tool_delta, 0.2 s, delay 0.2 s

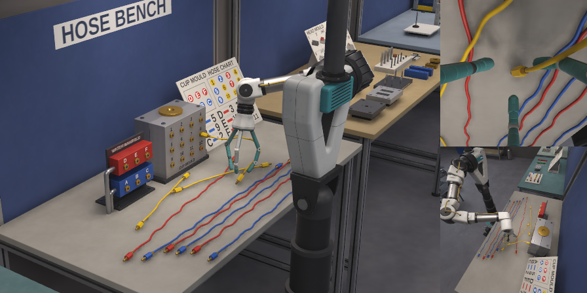R 71 1111 2325, -9 96 -27, 71 -12 -69, 59, tips 0 -36 199, 31 18 199, -31 18 199. Base. Camera 1159, 0 40 92, 100 0 0

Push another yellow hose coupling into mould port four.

R500523507499504500501t500500500i501500500m499501500 B500500500
